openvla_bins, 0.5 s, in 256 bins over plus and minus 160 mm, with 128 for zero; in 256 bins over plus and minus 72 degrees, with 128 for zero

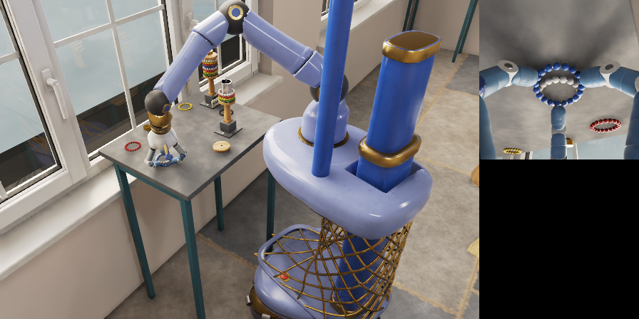R -246 1 1337, -7 64 76, -98 -18 7, 48, tips 0 -32 135, 27 16 134, -28 16 134. Base. Camera 1609, -2 -80 -60

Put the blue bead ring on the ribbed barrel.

129 125 125 128 128 128 59 128 132 126 124 125 126 132 126 125 128 128 128
